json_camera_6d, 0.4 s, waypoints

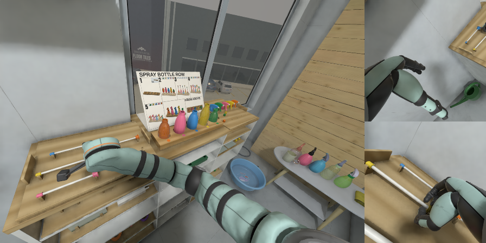R -336 137 435, -47 70 54, -53 -71 47, 5, tips 14 27 90, 15 52 92, 5 37 61. L -463 39 -37, -15 83 54, 50 54 -68, 81, tips 13 10 103, 18 -89 104, 3 -90 105. Base. Head -31 19. Camera 416, 15 -83 -54
{"right": {"position": [-0.336, 0.137, 0.435], "rotation": [-0.711, 0.069, -0.700, -0.527, -0.711, 0.466], "gripper": 0.005, "thumb": [0.014, 0.027, 0.090], "index": [0.015, 0.052, 0.092], "middle": [0.005, 0.037, 0.061]}, "left": {"position": [-0.463, 0.039, -0.037], "rotation": [0.854, -0.169, 0.492, 0.498, 0.539, -0.679], "gripper": 0.081, "thumb": [0.013, 0.010, 0.103], "index": [0.018, -0.089, 0.104], "middle": [0.003, -0.090, 0.105]}, "base": [0.000, 0.000, 0.000], "head": [-0.548, 0.337]}

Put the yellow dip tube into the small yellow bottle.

{"right": {"position": [-0.336, 0.140, 0.436], "rotation": [-0.719, 0.073, -0.691, -0.524, -0.710, 0.470], "gripper": 0.000, "thumb": [0.014, 0.030, 0.090], "index": [0.016, 0.044, 0.092], "middle": [0.006, 0.037, 0.062]}, "left": {"position": [-0.463, 0.038, -0.036], "rotation": [0.854, -0.171, 0.492, 0.499, 0.537, -0.680], "gripper": 0.081, "thumb": [0.013, 0.010, 0.103], "index": [0.018, -0.089, 0.104], "middle": [0.003, -0.090, 0.105]}, "base": [0.000, 0.000, 0.000], "head": [-0.544, 0.337]}
